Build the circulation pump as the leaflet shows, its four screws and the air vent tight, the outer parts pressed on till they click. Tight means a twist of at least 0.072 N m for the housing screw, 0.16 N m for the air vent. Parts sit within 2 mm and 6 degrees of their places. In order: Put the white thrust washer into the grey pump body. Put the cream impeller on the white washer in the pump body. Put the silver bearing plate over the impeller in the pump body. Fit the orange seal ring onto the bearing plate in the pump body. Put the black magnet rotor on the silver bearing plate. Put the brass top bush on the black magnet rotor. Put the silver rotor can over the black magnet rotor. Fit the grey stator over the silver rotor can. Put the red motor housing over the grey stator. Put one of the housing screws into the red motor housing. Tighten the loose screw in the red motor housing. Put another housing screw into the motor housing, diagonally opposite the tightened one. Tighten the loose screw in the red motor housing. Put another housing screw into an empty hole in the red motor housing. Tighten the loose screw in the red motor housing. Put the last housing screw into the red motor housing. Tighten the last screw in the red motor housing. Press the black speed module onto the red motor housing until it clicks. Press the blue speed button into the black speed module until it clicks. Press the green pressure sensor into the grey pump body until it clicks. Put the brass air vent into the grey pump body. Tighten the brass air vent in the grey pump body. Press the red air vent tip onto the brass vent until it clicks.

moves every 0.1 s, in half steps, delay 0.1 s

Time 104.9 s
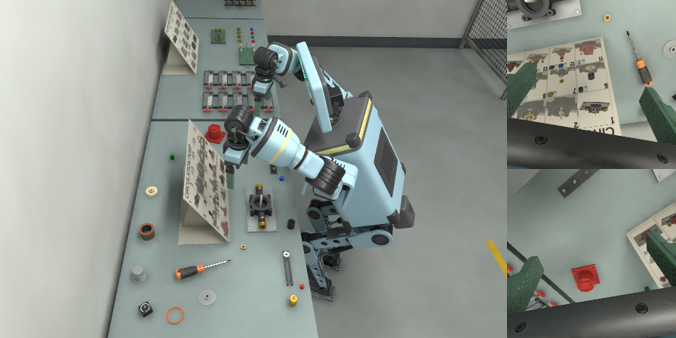C544 R517731581500600500467500405110e562712633 L497722476501600500467500405110e563704462

hold
R500496500 L500496500
R502486499e503488497 L502486499e503486500
R502472499e506474498 L503474500e504472499
R503462500e507462496 L503462500e504462499
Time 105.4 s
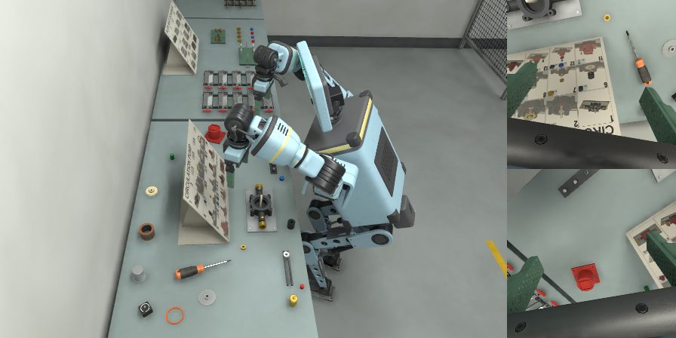C544 R517729581500600501467500405110e563711632 L498720475501600500467501405110e563703462

R503454500e509458492 L500454500e501458504
R500446500501500502500e513454484 L500446500501500502500e501454510
R499450498e511456485 L500450500e501456507
R502454499e509456489 L502454499e501458504
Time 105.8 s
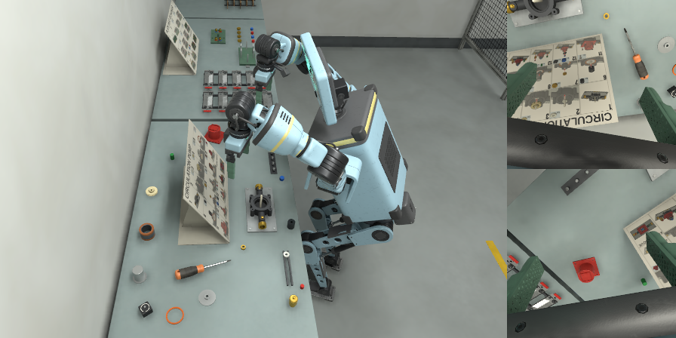C544 R518718581499600501467501406110e565702630 L498709476500600501467501405110e563693463

R500458500e508458493 L500458500e500458503
R500458500e508458493 L500458500e503458503
R500456500e511456491 L500456500e501458504
R500456500e509458492 L500456500e501458504
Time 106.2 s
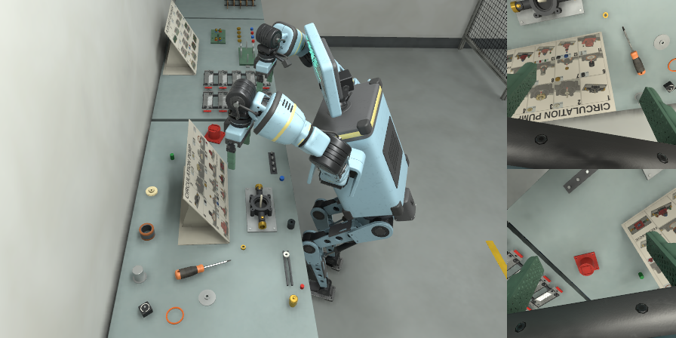C544 R518708581499600501467501406110e567692628 L498699475500600501467501405110e564684464

R500458500e506460495 L500460500e501458502
R500458500e506460495 L500458500e502458499
R500456500e508456493 L500456500e502458499
R500456500e508456491 L500456500e502456499
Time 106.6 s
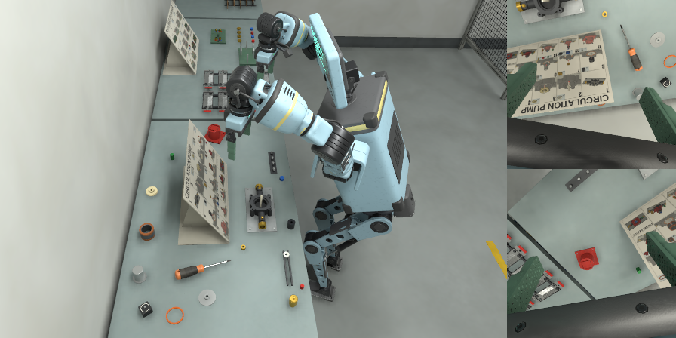C544 R518698581499600501467501406110e569683626 L498689475500600501467501405110e564674464

R497460500e505460493 L500460500e502458499
R497468500e503464500 L498468501e500460494
R496480501499500498500e501470507 L496480501499500498500e499468493
R494494502 L494494502
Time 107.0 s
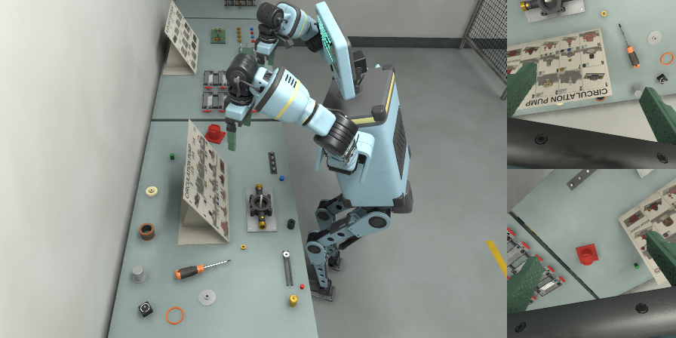C544 R518690581499600501467501405110e570673624 L498681476500600501468501405110e564665464

L496502501
R500502500
hold
hold
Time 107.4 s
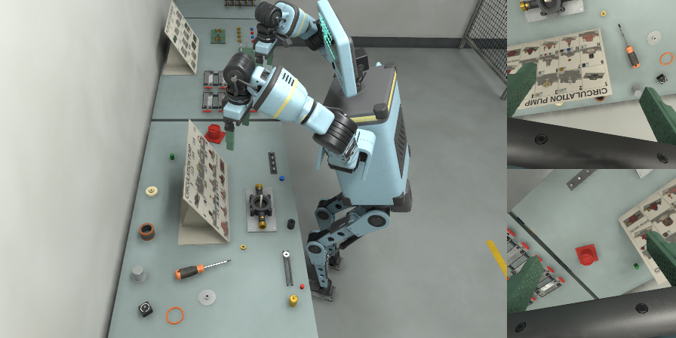C544 R517691581500600501467500405110e569672625 L497681476501600500468501405110e563663463

hold
B501500504
B505500514
B509499526
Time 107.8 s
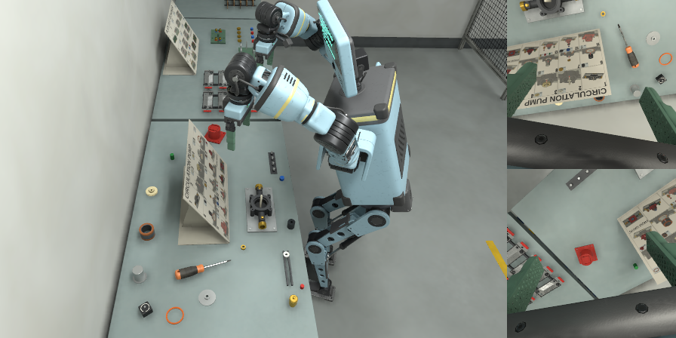C544 R517691580500600500468500405110e569672625 L498681475501600500468500405110e564663463

B512499537
B515499546
B518499555
B520498563
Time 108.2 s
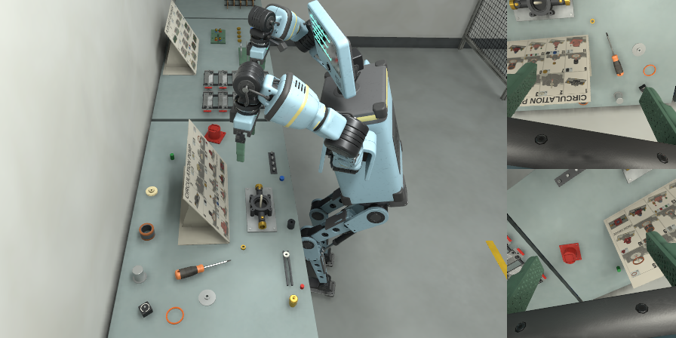C544 R511691571500600500478500402110e558672621 L503681464500600500478501402110e570663459

B522498568
B524499573
B525499576
B526499577
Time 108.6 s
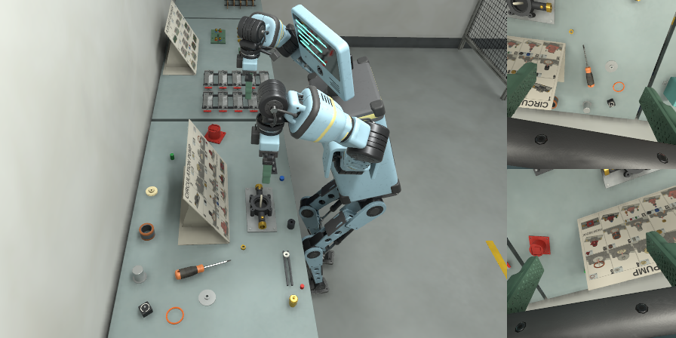C544 R502690548500600500501500400110e539672609 L520681443500600501502501400110e584663454

B525499576
B524499573
B522499569
B521499564
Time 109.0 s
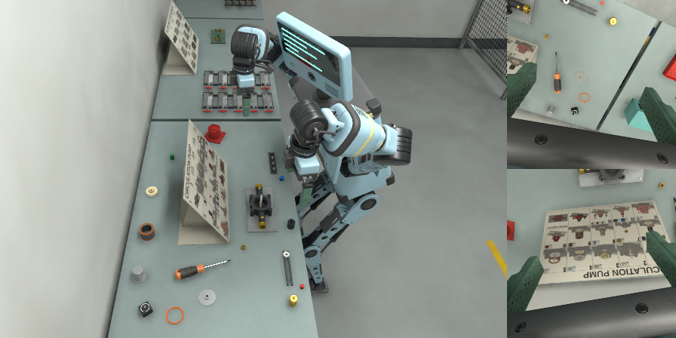C544 R499691524500600500524501403110e520672592 L540681425500600501525501403110e600663451

B518499557
B516499548
B512499538
B509499527
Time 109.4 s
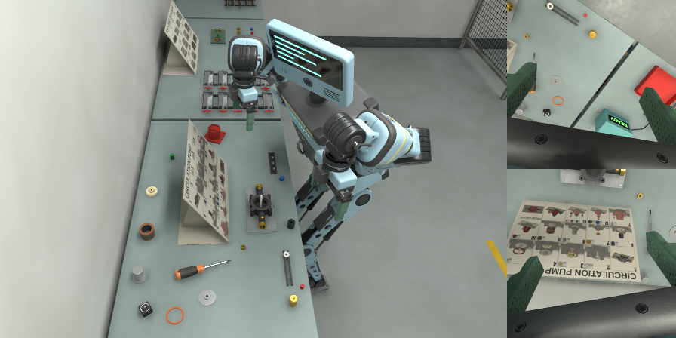C544 R500691507500600500540501408110e509672576 L556681416500600501540501408110e613663451

B505499516
hold
hold
hold
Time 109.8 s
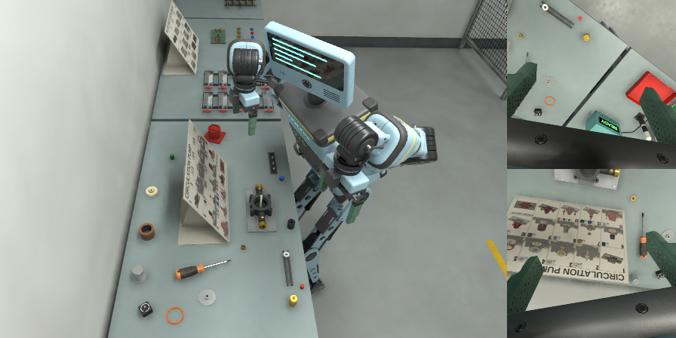C544 R500691503499600500544501410110e506672571 L561681414500600501544501410110e616663452

hold
hold
hold
L506504498500498500500
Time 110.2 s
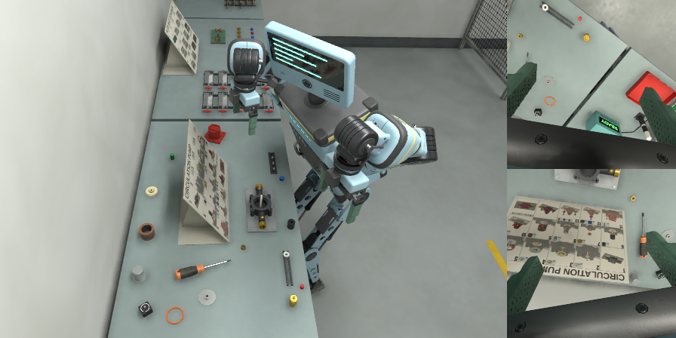C544 R501691503499600500544500410110e506672571 L561681414500600501544501410110e616663452

L516510491500496500500
L528520484502492499500
L540530479502490499500
L549544474503488497500
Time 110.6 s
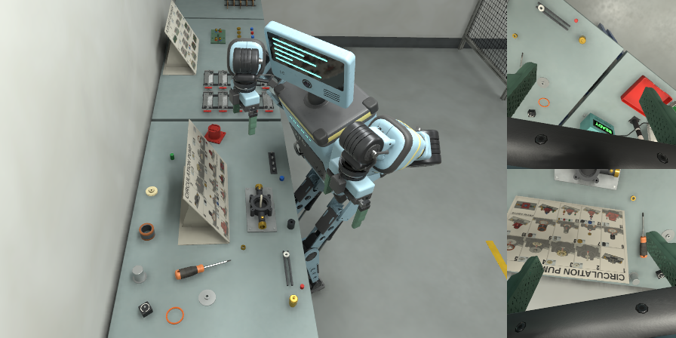C544 R500691503500600500544500410110e506672571 L565684412501600501548501412110e619665451

L555556471503484497500
L556568470505484496500
L554582474505486496500
L547594481505488496500e555568469
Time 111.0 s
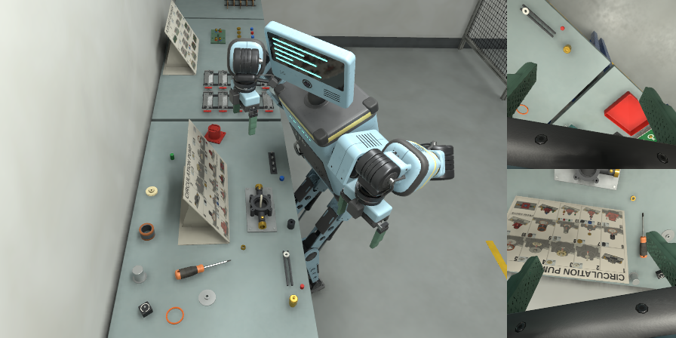C544 R500690503500600500544500410110e506672571 L577698406503600504557502418110e630672447

L535602486505492496500e548576467
L522612495506494495500e538582465
L502620509506494495500e528590462
L483622520506496495500e514594461
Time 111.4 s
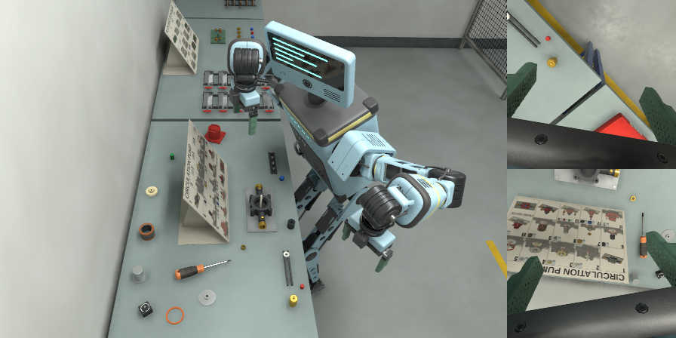C544 R501690503499600500544500410110e506672571 L583722404505600508562503422110e641689440

L465616533505502496500e501596462
L448606544502506499500e486594462
L438592553498510501500e476588466
L430578563495514504500e464582468
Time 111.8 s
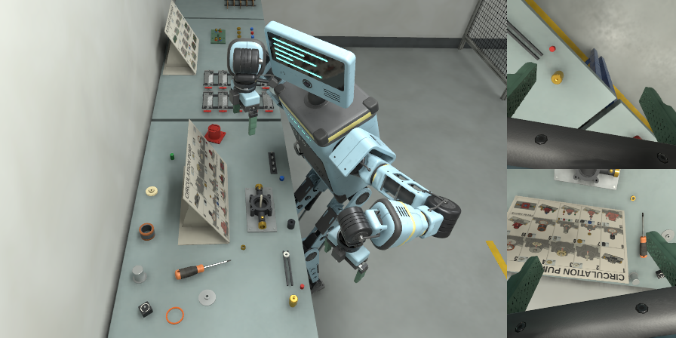C544 R500690503499600500544500410110e506672571 L576744411507599510561503421110e642710431

L424562568492516507500e454568471
L425548570491516508500e449558475
L432536569492516509500e448546476
L438524566492516509500e447536482
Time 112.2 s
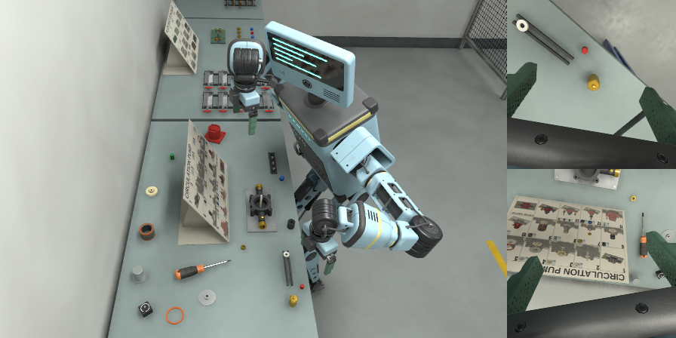C544 R500690503499600500544500410110e506672571 L558759427503600502550501414110e632726425

L447516561491516511500e451526486
L462516554495510507500e458516491
L483518544502502499500
L496516532506498495500
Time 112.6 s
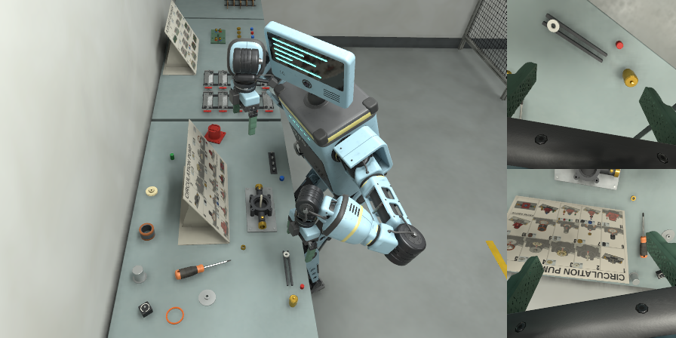C544 R500690503499600500544500410110e506672571 L548763440498600497542498409110e621732422

L501512520
L501504507502498499500
hold
L500500500
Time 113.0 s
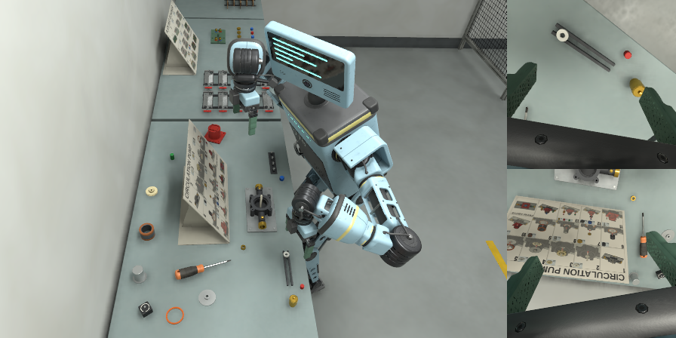C544 R500691503499600500544500410110e506672571 L548765444500600499544499410110e618734421

hold
R500500500500500500460 L500502500501500502460
R485508516502512496460 L499522508501500502460
R463520537504530489460 L497550521500500500460
R443530554506542482500 L492574531499500498460
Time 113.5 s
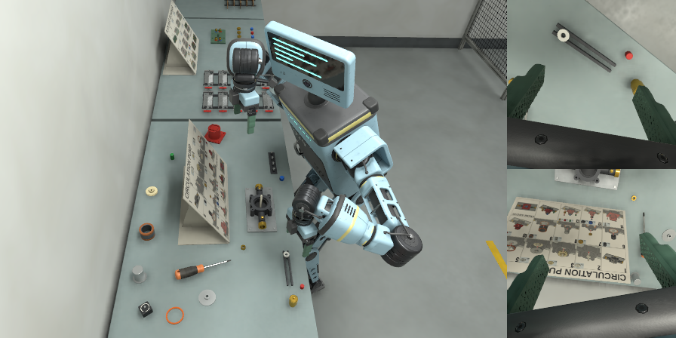C544 R500691504500600501540501409090e505672572 L548767444499600500544500410087e619734421

R437534559504546480500 L492588536500502500465
R436534558503548479500 L493592538
R440534557501548480500 L495588534500500500500
R441534554499548480500e449524573 L497576527
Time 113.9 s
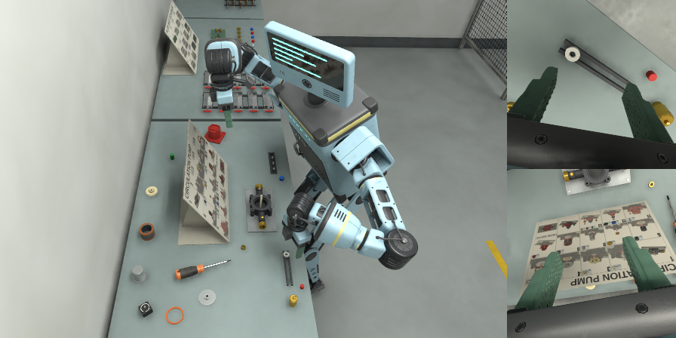C544 R486698516515599501507500400064e490676585 L547785452500600500543500410070e618739422

R439534555497548479500e455524576 L497562518
R439536555496548480500 L499538511
R439536552494546481500 L500514506
R438538551493548482500
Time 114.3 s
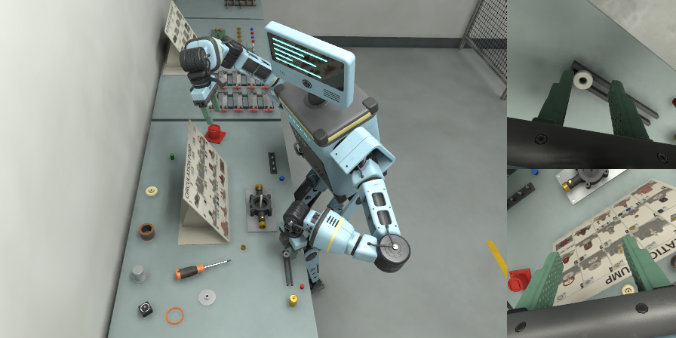C544 R473706528529595491470500404064e480682602 L546798456500600500544500410038e616745422

R437538549490548482500
R435538550488548484500
R435538550487548485500e487532583
R435540550485548486500
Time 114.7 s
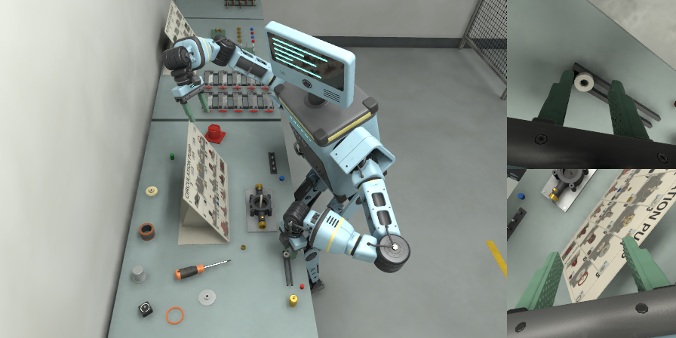C544 R459714539535590472438500422064e473691620 L546799457500600500544500410038e616745422

R435538548484548487500
R433540547484548487500
R431542549484548490500
R431542549483548493500
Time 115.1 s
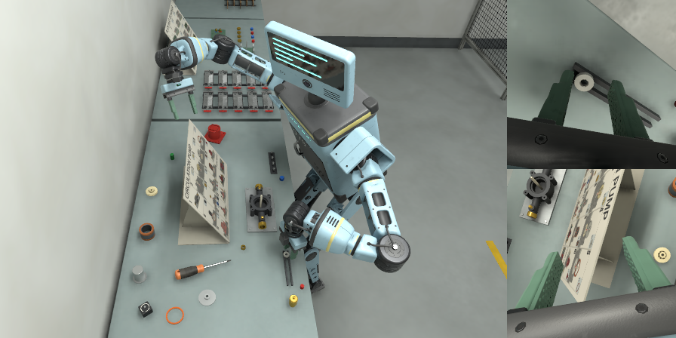C544 R444723550529582450414500450064e472699638 L546799457500600500543500410038e616745422

R432540550482548494500
R431542549480548496500e522534568
R430542550479548497500
R431542549479546500500
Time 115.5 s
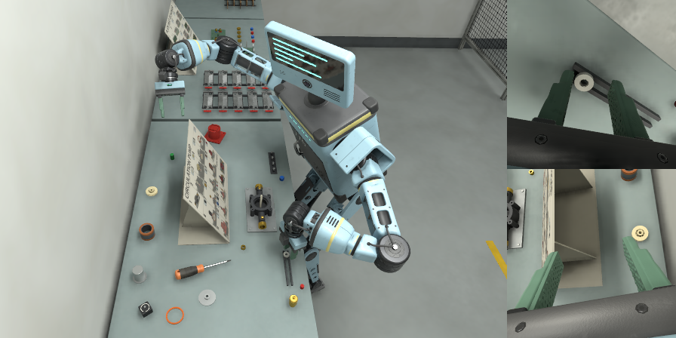C544 R431731559514574434402500480064e476708653 L546799457500600500543500410038e616745422

R431542546481546503500
R449538523489532502500
R471534491
R486524481
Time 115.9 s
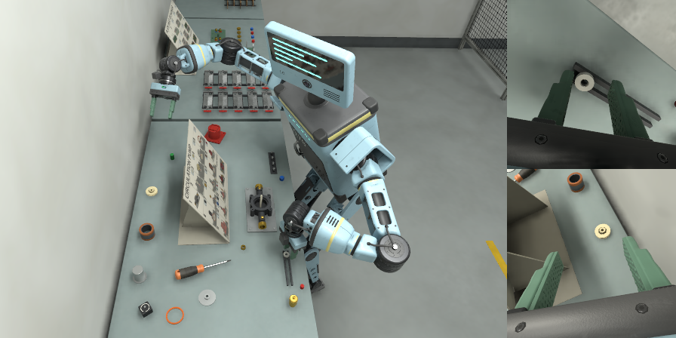C544 R415742569488563423401500516064e480715663 L546799457500600500543500410038e616745422

R497510490500500500500
R500502500
hold
hold
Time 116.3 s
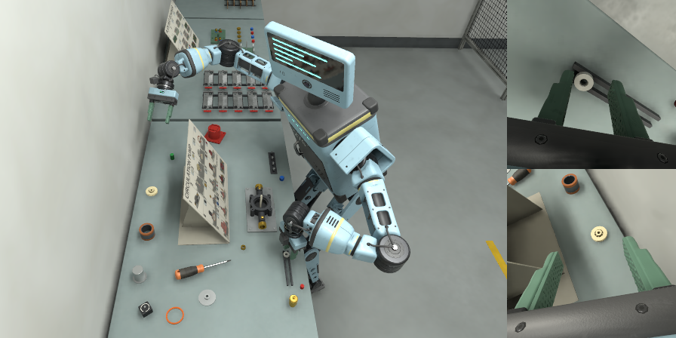C544 R413745567487562423401500517064e478716661 L546799456500600500544500410038e616746422

L499500498
hold
L499500498
L499500498
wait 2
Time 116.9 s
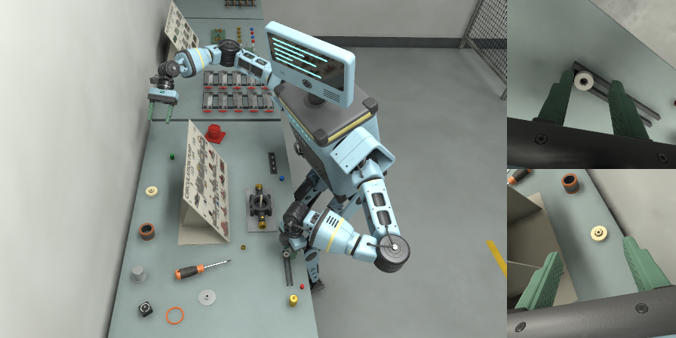C544 R413745567487562423401500517064e478716661 L546799456500600500544500410038e616746422

L490502503
L484502506
L488506505
L496510501500500500492
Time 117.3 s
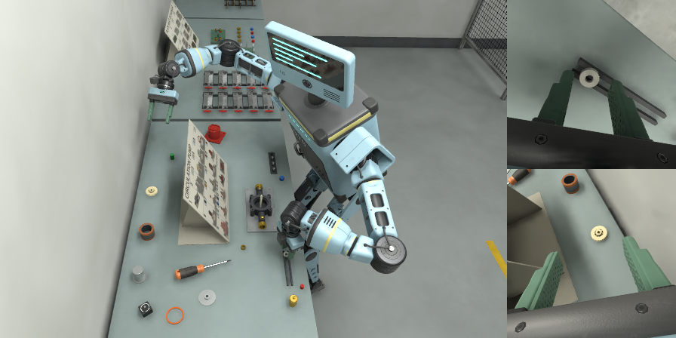C544 R413745567487562423401500517064e478716661 L543799457500600500543500410038e613747422

L500516500
L500520500
L500516500
hold
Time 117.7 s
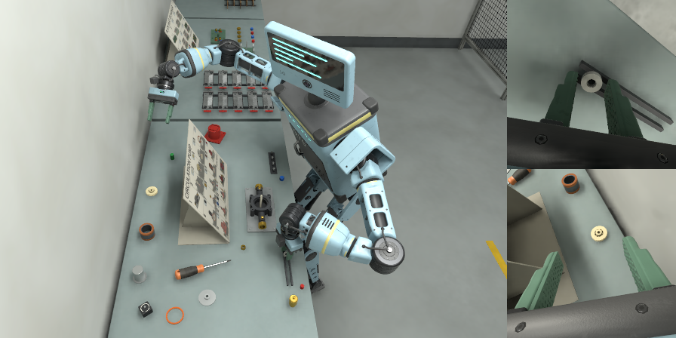C544 R413745567487562423401500516064e478716661 L543803457500600500544500410030e613749423

hold
L500500500500500500482
hold
hold
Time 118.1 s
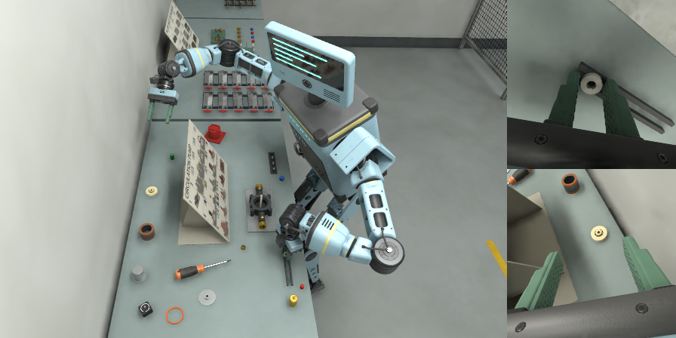C544 R413745567487562423401500516064e478716661 L543803457500600500544500410020e613749423

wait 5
L501500502
hold
hold
hold
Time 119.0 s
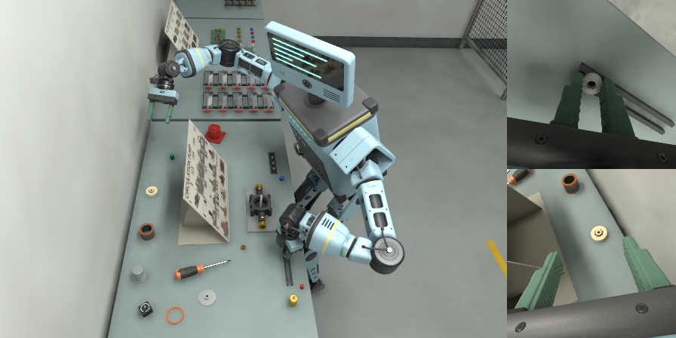C544 R413745567487562423401500516064e478716661 L543803457500600500543500410020e613749423

L491478521e479500497
L483456544
L474442559
L471440567
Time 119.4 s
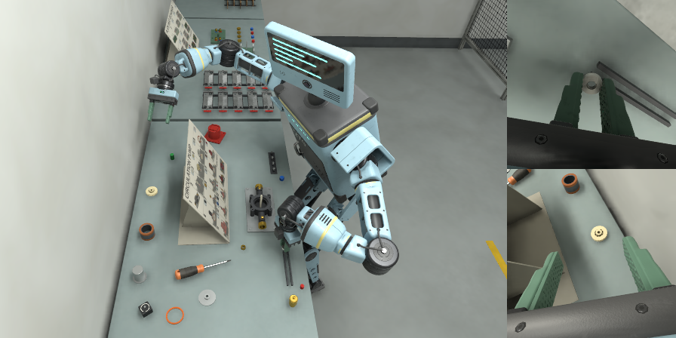C544 R413745567487562423401500517064e478716661 L541797463500600500544500410020e608750422

L468442573e405498506
L466448577502500499500e399472505
L465454583e394458509
L465464585e394452515
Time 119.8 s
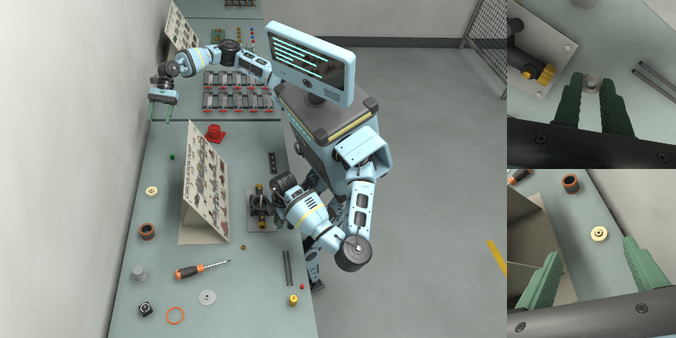C544 R413745567487562423401500516064e478716661 L534784480500600500543500410020e588749424

L464472587e396450526
L464480587e401464535
L464494584e409468544
L467506578e422482544
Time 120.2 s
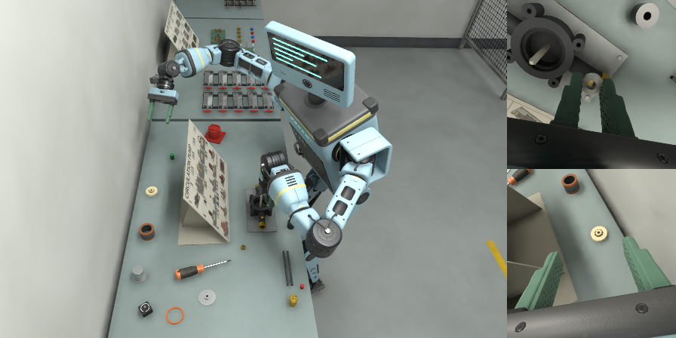C544 R413745567487562423401500516064e478716661 L526779499501600500543500410020e564740430

R500498500 L473514563e440498541
L483522544
L491514523
hold
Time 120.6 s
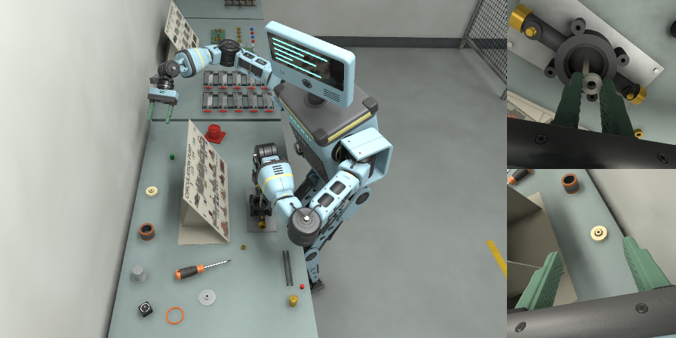C544 R413745567487562423401500517064e478716661 L521782511501600500543500410020e550738439

hold
hold
L499518498
L497536500
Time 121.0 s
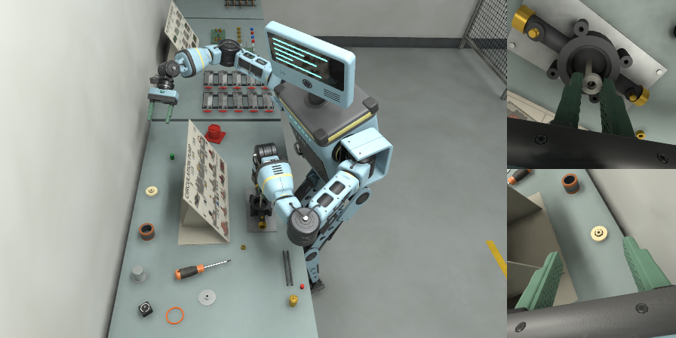C544 R413745567487562423401500516064e478716661 L521783511500600500543500410020e549739439

L497546500
L497558500
L499562498499500498500
L502562499
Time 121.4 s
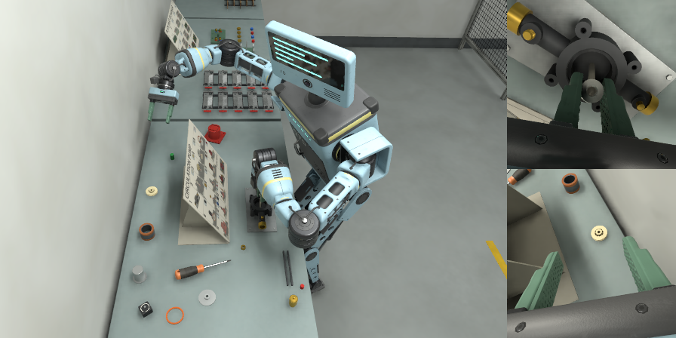C544 R413745567487562423401500517064e478716661 L520790512499600501543501410020e550742440

L503566497
L502560499
L502530499
hold
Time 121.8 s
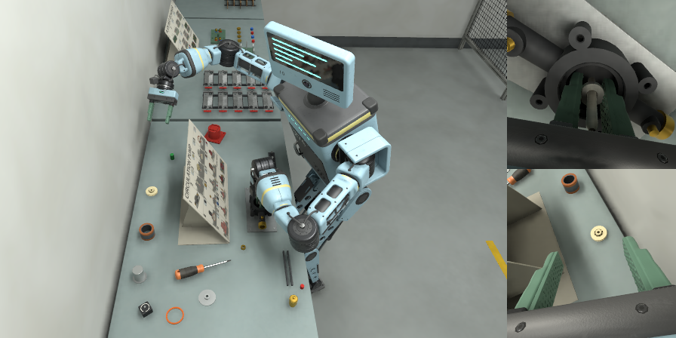C544 R413745567487562423401500516064e478716661 L520801511500600500543500410020e551749440

hold
hold
L503502500500500500510
L502500499500500500505
L502500499
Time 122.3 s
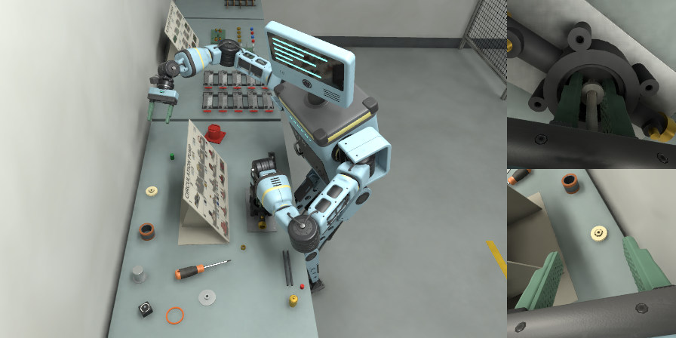C544 R413745567487562423401500516064e478716661 L520801511500600500543500410026e552749440

hold
L500500500
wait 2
R495526478 L500464500
R492552457 L500426500
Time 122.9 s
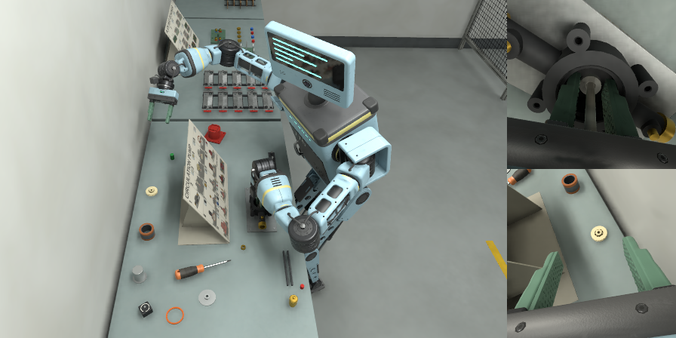C544 R413745567487562423401500516064e478716661 L520801511500600500543500410025e552749440

R490568443 L499404496e488442495
R489574438 L498402486e497438490
R488578437 L495426451
R488578437500502500500 L494458416500500500509
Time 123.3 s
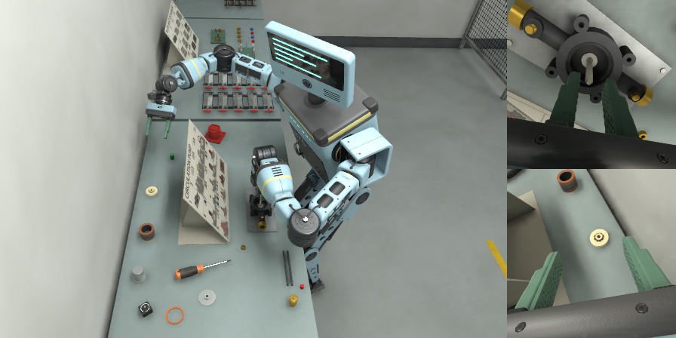C544 R411759555487562423401500516064e473720653 L520782510500600500543500410025e550738439

R489578435e477526443 L493480397
R489578438 L492490393
R489580441 L493496390
R487582442 L494498392
